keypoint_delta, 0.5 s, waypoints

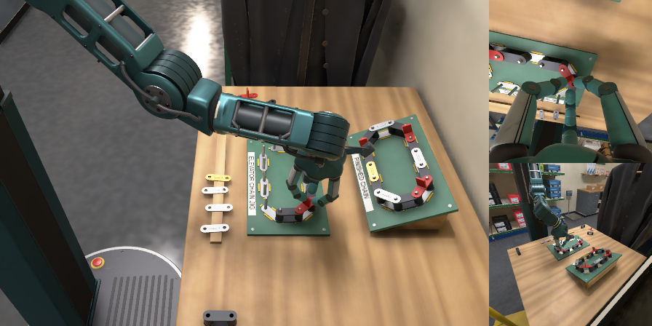R 140 669 583, -5 100 6, -33 4 -94, 14, tips 0 -15 152, 13 7 153, -13 8 153. Base. Camera 752, 0 70 71, 100 -1 0

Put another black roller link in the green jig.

R491502482513499524489501476t500487500i512506500m488506500 B500500500
